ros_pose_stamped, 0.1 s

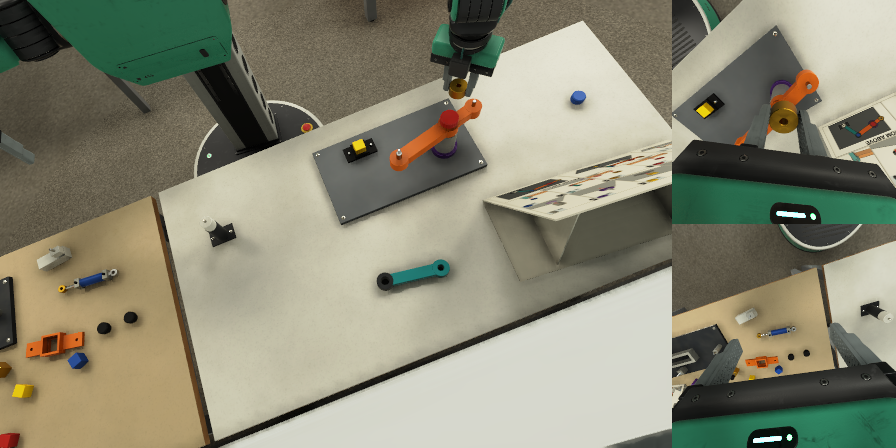R 399 -290 321, 0 0 -100, 0 100 0, 110. L 420 567 196, 0 0 -100, 61 79 0, 33. Camera 899 310 891, -36 -5 -93, 23 96 -14
right_pose: {position: {x: 0.3987, y: -0.2902, z: 0.3206}, orientation: {x: 0.000, y: -1.000, z: 0.001, w: 0.001}}
right_gripper: {position: 0.1100}
left_pose: {position: {x: 0.4196, y: 0.5672, z: 0.1960}, orientation: {x: -0.323, y: -0.946, z: 0.002, w: 0.000}}
left_gripper: {position: 0.0330}

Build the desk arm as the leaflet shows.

right_pose: {position: {x: 0.3991, y: -0.2905, z: 0.3203}, orientation: {x: 0.000, y: -1.000, z: 0.000, w: 0.001}}
left_pose: {position: {x: 0.4201, y: 0.5997, z: 0.1898}, orientation: {x: -0.366, y: -0.931, z: -0.001, w: -0.002}}
left_gripper: {position: 0.0002}
